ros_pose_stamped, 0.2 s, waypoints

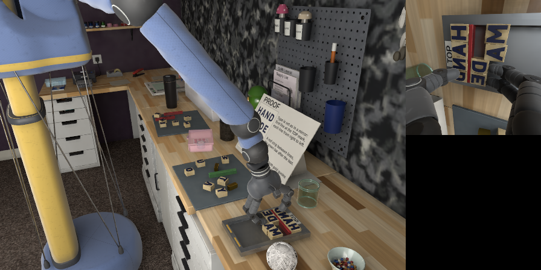R 542 -908 773, 27 -4 -96, -95 15 -27, 56, tips 0 -40 164, 15 39 166, -15 39 166. Base. Camera -36 -1573 1460, 41 82 -41, 89 -46 -4
pose: {position: {x: 0.5424, y: -0.9084, z: 0.7732}, orientation: {x: -0.645, y: 0.752, z: -0.105, w: 0.089}}
gripper: {position: 0.0560}
thumb: {thumb_x: 0.0000, thumb_y: -0.0398, thumb_z: 0.1645}
index: {index_x: 0.0152, index_y: 0.0388, index_z: 0.1662}
middle: {middle_x: -0.0152, middle_y: 0.0386, middle_z: 0.1661}
base: {forward: 0.0000, left: 0.0000, turn_left: 0.000}

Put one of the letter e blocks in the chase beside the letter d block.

pose: {position: {x: 0.5374, y: -0.9083, z: 0.7796}, orientation: {x: -0.644, y: 0.752, z: -0.105, w: 0.089}}
gripper: {position: 0.0557}
thumb: {thumb_x: 0.0000, thumb_y: -0.0395, thumb_z: 0.1639}
index: {index_x: 0.0152, index_y: 0.0389, index_z: 0.1664}
middle: {middle_x: -0.0152, middle_y: 0.0383, middle_z: 0.1661}
